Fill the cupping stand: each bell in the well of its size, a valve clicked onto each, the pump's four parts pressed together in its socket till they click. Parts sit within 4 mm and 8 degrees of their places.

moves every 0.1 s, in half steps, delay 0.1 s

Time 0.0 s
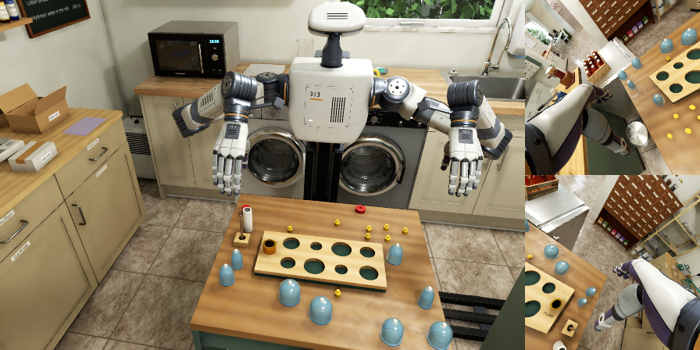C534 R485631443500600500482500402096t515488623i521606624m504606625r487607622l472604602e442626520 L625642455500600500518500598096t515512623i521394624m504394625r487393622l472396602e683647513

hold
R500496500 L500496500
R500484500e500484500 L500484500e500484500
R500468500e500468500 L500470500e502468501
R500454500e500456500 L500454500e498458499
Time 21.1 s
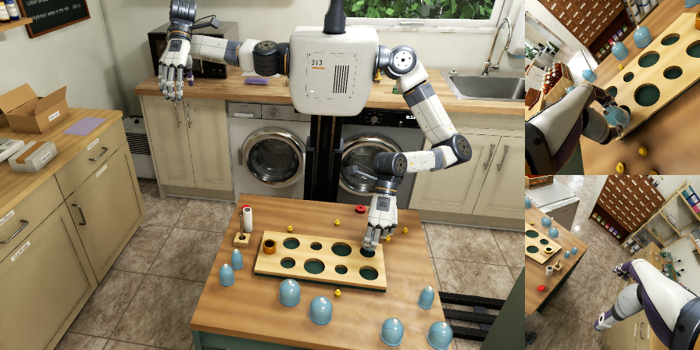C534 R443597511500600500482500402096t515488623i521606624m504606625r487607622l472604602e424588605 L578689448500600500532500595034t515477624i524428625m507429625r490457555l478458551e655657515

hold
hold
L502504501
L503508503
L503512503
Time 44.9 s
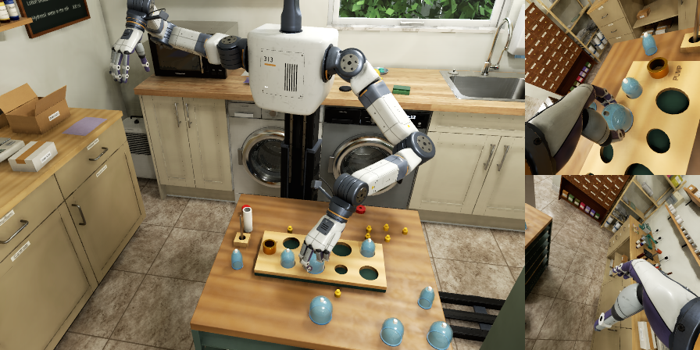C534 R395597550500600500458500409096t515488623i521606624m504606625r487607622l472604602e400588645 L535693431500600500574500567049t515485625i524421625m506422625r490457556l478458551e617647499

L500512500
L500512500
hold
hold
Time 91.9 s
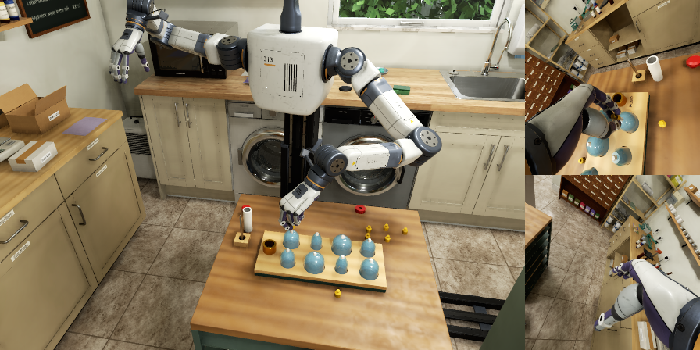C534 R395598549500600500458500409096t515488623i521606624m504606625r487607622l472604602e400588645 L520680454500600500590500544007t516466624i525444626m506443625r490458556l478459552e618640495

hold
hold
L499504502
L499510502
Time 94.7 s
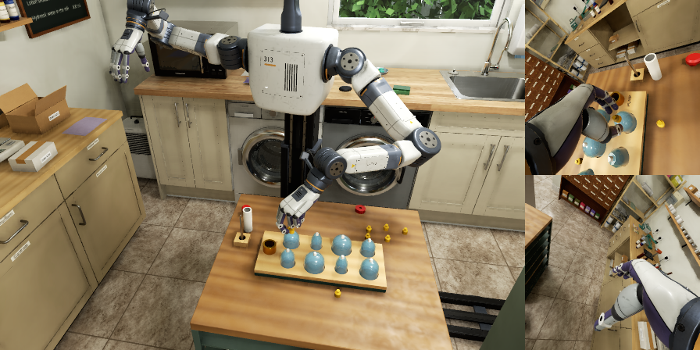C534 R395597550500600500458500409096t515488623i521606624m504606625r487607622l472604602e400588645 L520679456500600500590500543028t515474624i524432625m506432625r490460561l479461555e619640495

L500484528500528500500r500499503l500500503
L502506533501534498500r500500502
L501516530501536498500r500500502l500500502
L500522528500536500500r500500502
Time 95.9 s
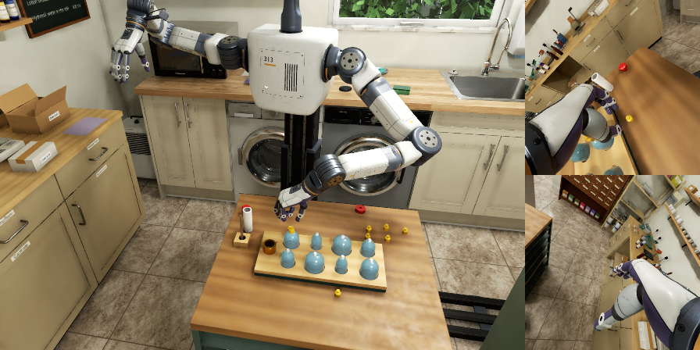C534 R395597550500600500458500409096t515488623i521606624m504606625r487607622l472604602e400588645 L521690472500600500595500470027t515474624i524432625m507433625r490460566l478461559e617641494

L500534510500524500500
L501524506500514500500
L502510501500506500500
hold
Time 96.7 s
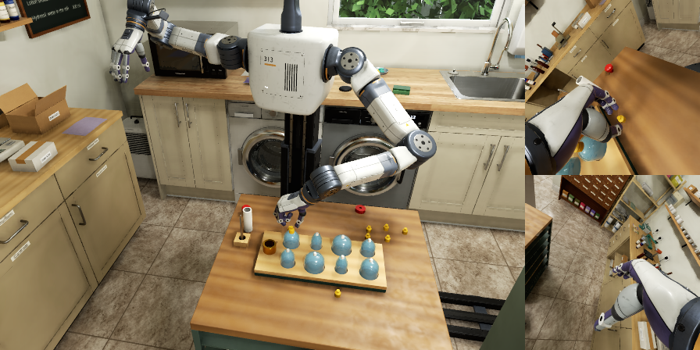C534 R395597550500600500458500409096t515488623i521606624m504606625r487607622l472604602e400588645 L521697474500600500591500459027t515474624i524432625m507433625r490460566l478461559e615644495

L500528500
L502516501
hold
hold
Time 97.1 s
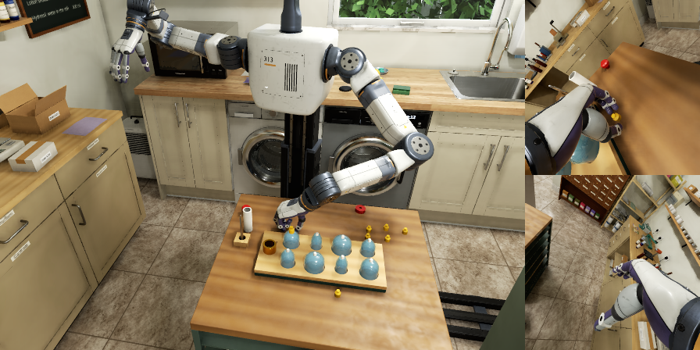C534 R395597550500600500458500409096t515488623i521606624m504606625r487607622l472604602e400588645 L521701474500600500591500459027t515474624i524432625m507433625r490460566l478461559e614645496

L498502499t500495500i500505500m500505500
L500504497
Lt500495500i500505500m500505500
Lt499496500i500505500m500505500
Lt499496500i500505500m500505500
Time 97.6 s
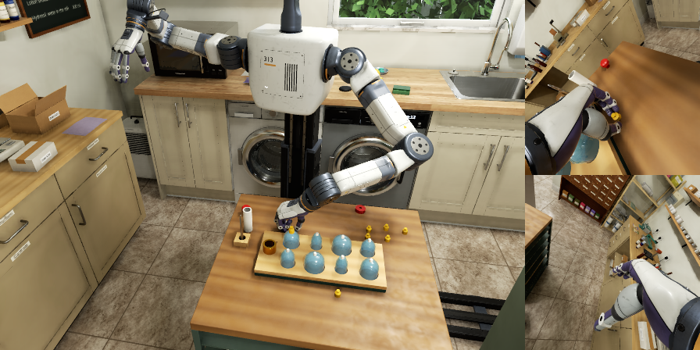C534 R395597550500600500458500409096t515488623i521606624m504606625r487607622l472604602e400588645 L521702473500600500591500459016t516469624i524437625m507438625r490460566l478461559e614645496

Lt500496500i500505500m500505500
Lt500498500m500506500
L500494500i499501500m500501500
L500468500t501492498i499504499m499503498r500500499
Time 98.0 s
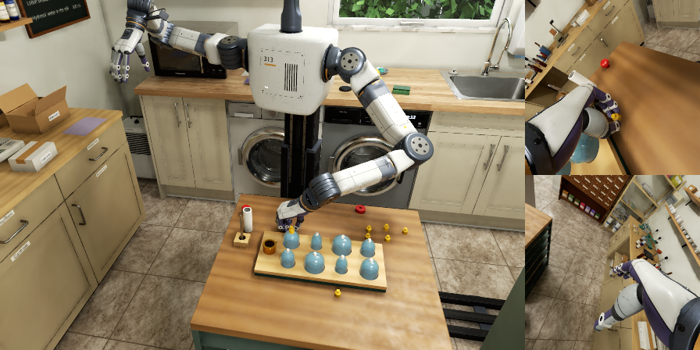C534 R395597550500600500458500409096t515488623i521606624m504606625r487607622l472604602e400588645 L521701473500600500591500459010t515467625i524441626m507444626r490460566l478461559e614645495

L501438498500498500500t502485495i498506497m499505496r500500497l501500497
L506426492500488500500
L511432486500476500500t501487496i499508498m500505498r500500497
L519446477500466500500i499509498r500500497l501499498
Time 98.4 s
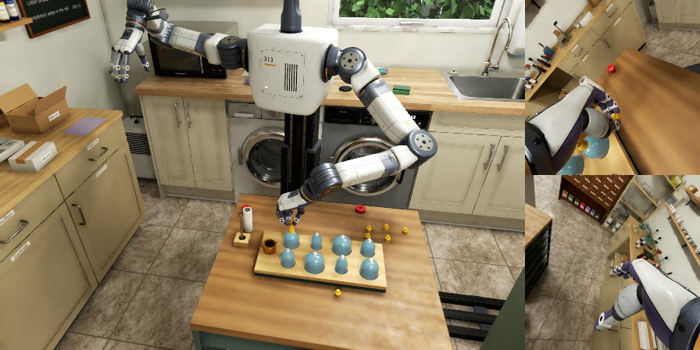C534 R395598550500600500458500409096t515488623i521606624m504606625r487607622l472604602e400588645 L521690472500600500593500464007t515465624i524441625m506444625r490460563l479461557e618640494

L524458471500462500500m500506498l501499498
L528470466502460501500t501487496i498509497r500500497l500500498
L532478461500460500500l500500498
L533486460500460500500t501486495r500499497l500500498
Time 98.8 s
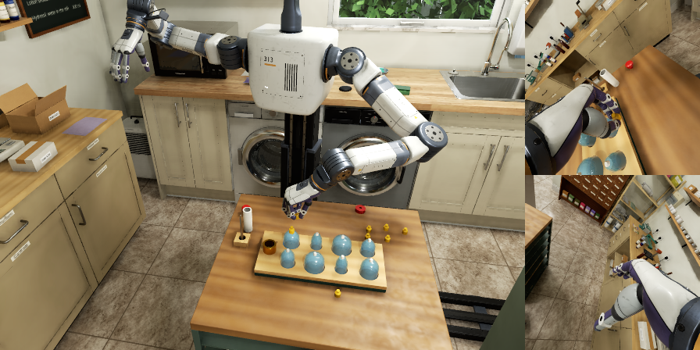C534 R395597550500600500458500409096t515488623i521606624m504606625r487607622l472604602e400588645 L527681466500600500600500491007t515465624i525442626m506444625r490460560l479460554e625635496

L534490458500460500500l500499498
L533492457500460500500t501485495r500499498l500499498
L533494457500462500500i497509496m500507497r499499498
L533500460500468500500l500499499
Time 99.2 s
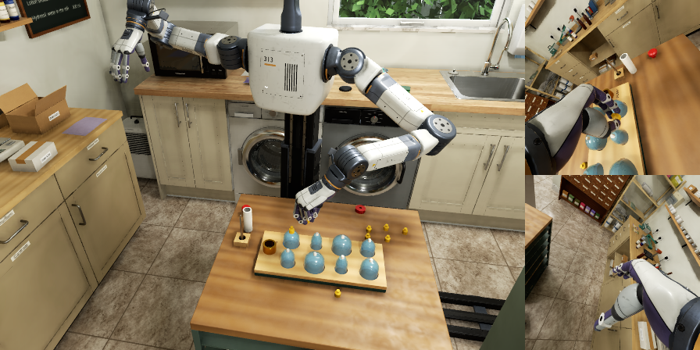C534 R395597550500600500458500409096t515488623i521606624m504606625r487607622l472604602e400588645 L534679457500600500598500520007t514465624i525442626m506444625r490459557l479459552e630631499

L531506463500474500500t502485495r499499499
L519506477498484499500
L508502491t502487496i499509497m499506497r500499499
Lt501488497i499508498m499505498
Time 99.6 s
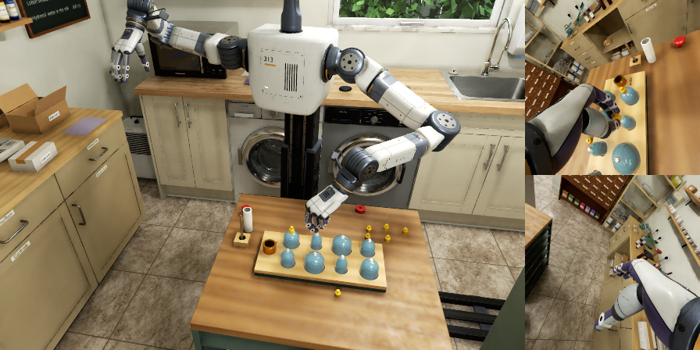C534 R395597550500600500458500409096t515488623i521606624m504606625r487607622l472604602e400588645 L539680451500600500593500536007t515465624i524441625m507444625r490458556l478458551e632630500

hold
Lt501488496
L499506502
L499510502
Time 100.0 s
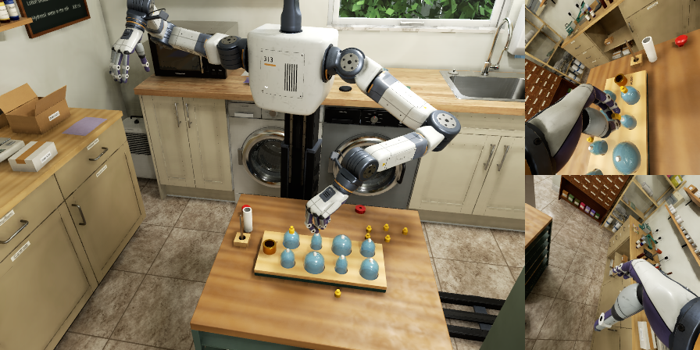C534 R395597550500600500458500409096t515488623i521606624m504606625r487607622l472604602e400588645 L539680451500600500593500536007t514465624i525442626m506444625r490457556l478458551e632630500

L502512501
L500512500
L500512500
L500512500
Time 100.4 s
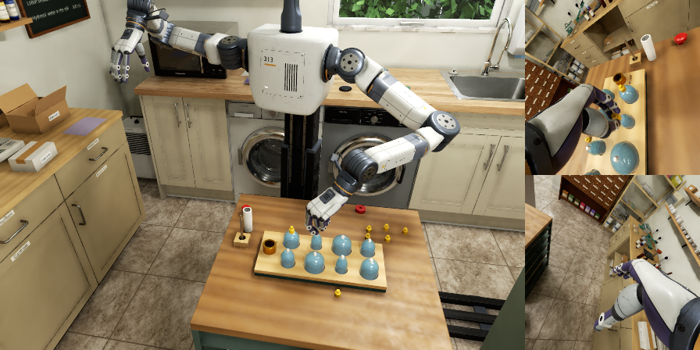C534 R395597550500600500458500409096t515488623i521606624m504606625r487607622l472604602e400588645 L539682451500600500593500536007t514465624i525442626m506444625r490457556l478458551e632631500

L500512500
L500512500
L500512500
L502512501
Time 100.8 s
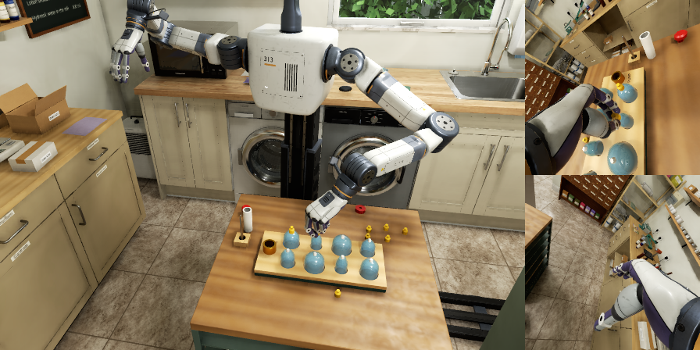C534 R395597550500600500458500409096t515488623i521606624m504606625r487607622l472604602e400588645 L539684451500600500593500536007t514465624i525442626m506444625r490457556l478458551e631632500

L502514501t502487496i498509497
Lt502485495m500506497
L500500500t503483494i498509496
hold
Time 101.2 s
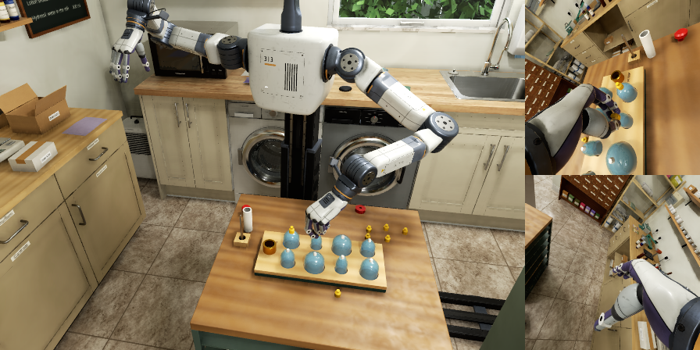C534 R395597550500600500458500409096t515488623i521606624m504606625r487607622l472604602e400588645 L539685451500600500593500536006t514465624i524443626m506445625r490457556l478458551e631632501

hold
L500500500
hold
hold
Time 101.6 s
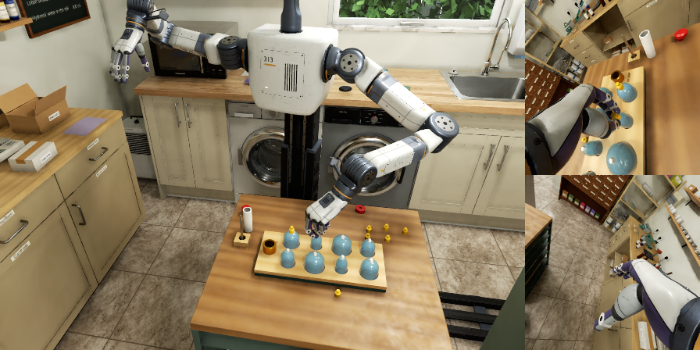C534 R395597550500600500458500409096t515488623i521606624m504606625r487607622l472604602e400588645 L539685451500600500593500536006t515465624i525442625m506445625r490457556l478458551e631632501

hold
Lt501492498i498505499m500503499
L500498500t501500500i500500501m500501500
Lt500502500i500498500m500498500
Lt500504499i500496499m500496499
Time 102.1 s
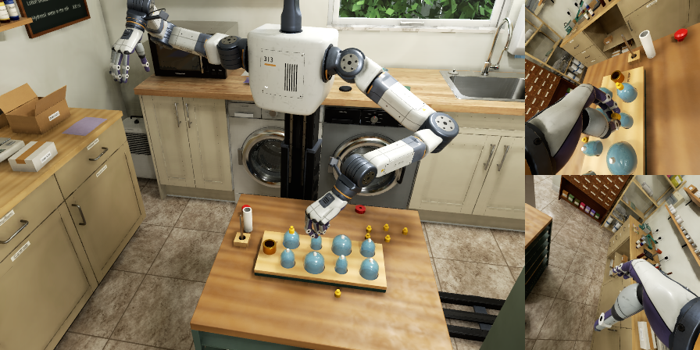C534 R395597550500600500458500409096t515488623i521606624m504606625r487607622l472604602e400588645 L539685451500600500593500536009t515466625i525441626m506444625r490457556l478458551e631632501

Lt500508500i501490500m500489500r500501502l500501501
L500494500t500508500i499491499m500488500r500503503l500500503
L503464503t500504501i499495500m500493501r500502506l500501503
L513434506500502500500t500501500i499500500r500501504l501502506
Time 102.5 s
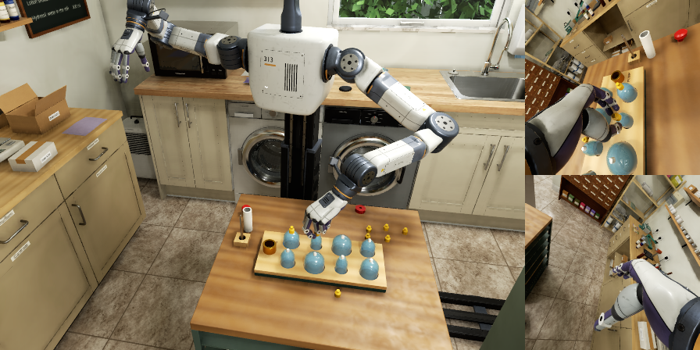C534 R395597550500600500458500409096t515488623i521606624m504606625r487607622l472604602e400588645 L539684451500600500593500536027t515474624i524432625m506433625r490459558l478459553e632630500

L545440521500508500500t500499500
L576472537500516500500r500500502l500500503
L592508545502520501500r500500502l500500502
L594534547502520501500r500500502
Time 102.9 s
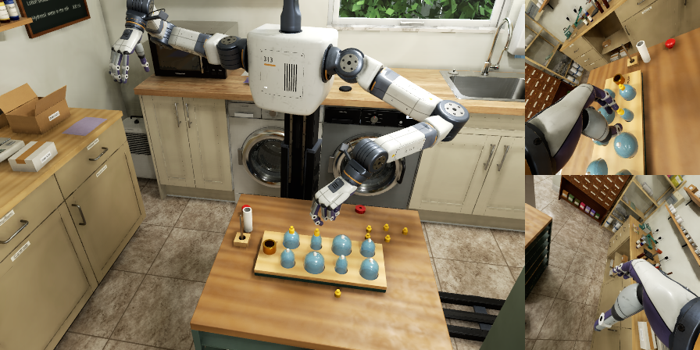C534 R395598550500600500458500409096t515488623i521606624m504606625r487607622l472604602e400588645 L550674456500600500596500528026t515474624i524433626m506432626r490460562l478460558e643616507

L595548545502520501500r500500502
L592550545501522498500r500500502
L594550544501522498500r500500502
L591550544500520500500
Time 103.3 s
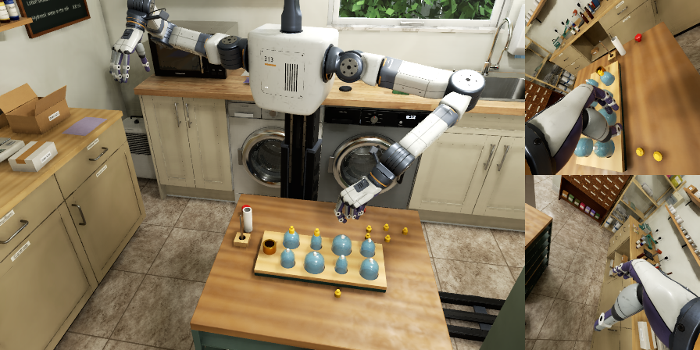C534 R395597550500600500458500409096t515488623i521606624m504606625r487607622l472604602e400588645 L569684466500600500599500514026t515474624i524433626m506432626r490460565l478461559e650597513

L577550535500516500500
L555546527500512500500
L531530516
L512512505
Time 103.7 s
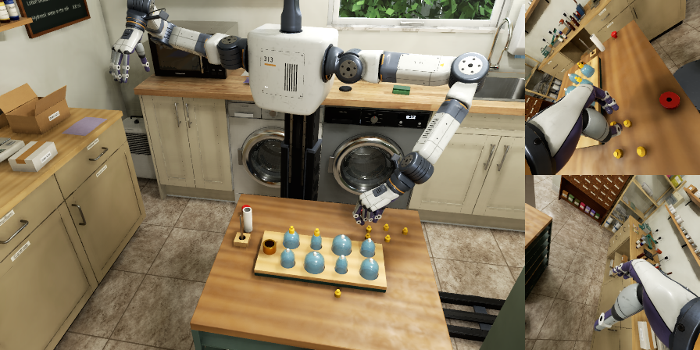C534 R396597550500600500458500409096t515488623i521606624m504606625r487607622l472604602e400588645 L584694473500600500600500504026t515474624i524433626m506432626r490460566l478461559e650591514

hold
hold
hold
hold
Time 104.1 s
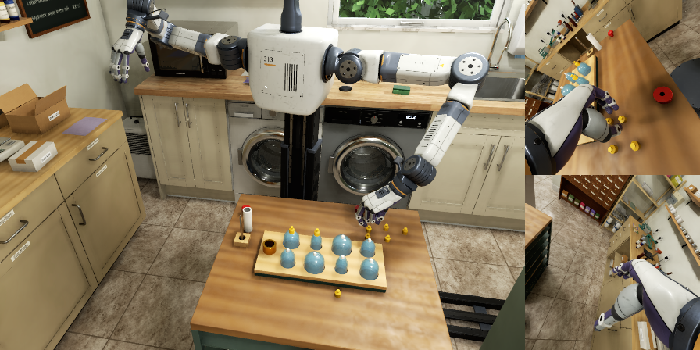C534 R395597550500600500458500409096t515488623i521606624m504606625r487607622l472604602e400588645 L584694473500600500600500503026t515474624i524433626m506432626r490460566l478461559e650591514

L500516500
L499530502
L500534503
L502528501
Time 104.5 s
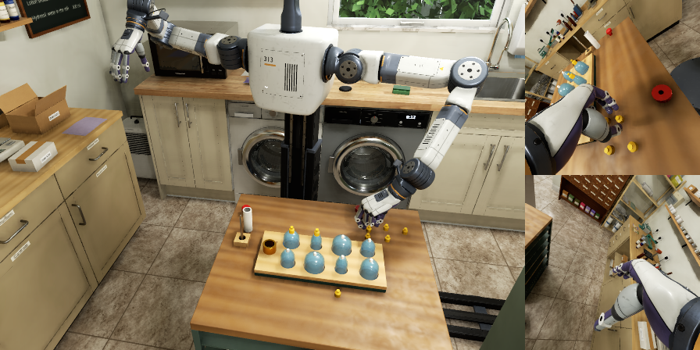C534 R395597550500600500458500409096t515488623i521606624m504606625r487607622l472604602e400588645 L584699473500600500600500503026t515474624i524433626m506432626r490460566l478461559e650596514

L500518500
hold
hold
hold
L501500498t500495500i500506500m500506500
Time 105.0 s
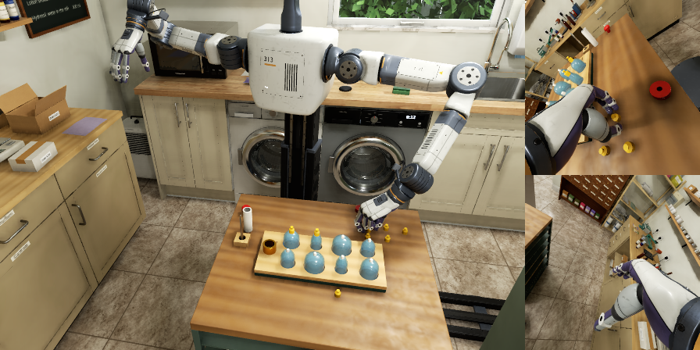C534 R395597550500600500458500409096t515488623i521606624m504606625r487607622l472604602e400588645 L584701473500600500600500503026t515474624i524433626m506432626r490460566l478461559e650598513

L501502498
L501502498t500495500i500506500m500506500
Lt500495500i500506500m500506500
Lt500496500i500506500m500506500
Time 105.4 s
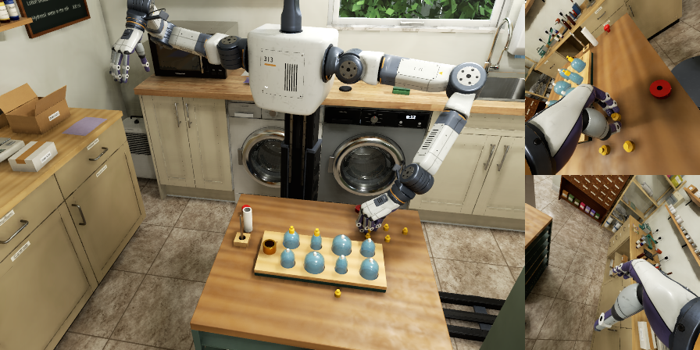C534 R395597550500600500458500409096t515488623i521606624m504606625r487607622l472604602e400588645 L584702473500600500600500503013t515468624i524440626m506440626r490460566l478461559e650598513

Lt500495500i500507500m500506500
Lt500499499i499503499m500501499
L500496500t501492497i498504498m500503498r500500499
L500474500t502485495i498507497m499505497r500500497l501500498
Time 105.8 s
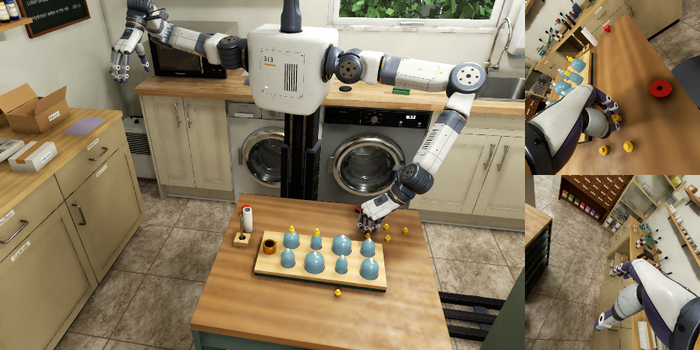C534 R395597550500600500458500409096t515488623i521606624m504606625r487607622l472604602e400588645 L584701473500600500600500503010t514468624i524443626m507443625r490460566l478461559e650598513

L498448496500498500500t502480493i498509496m499508496
L487430487500490500500t502482494r500500497l501499497
L474426476502482501500i498510496r500500497
L458438460502474501500m500507497l500500498
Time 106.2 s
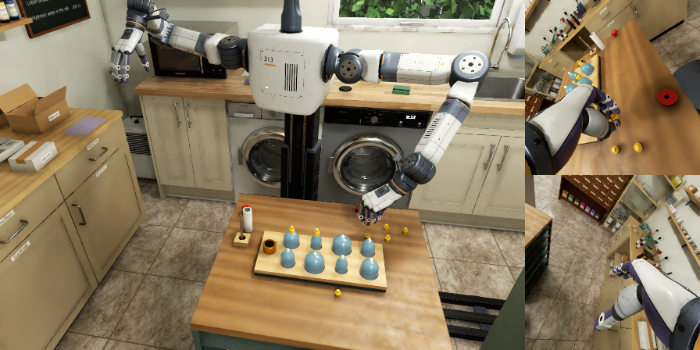C534 R395597550500600500458500409096t515488623i521606624m504606625r487607622l472604602e400588645 L582688470500600500600500510007t515465624i524443625m506444625r490460562l479460556e650588514

L446456450500470500500r500500497l500500498
L439472445500466500500
L439480442500466500500r500499497l500499498
L436484439500466500500
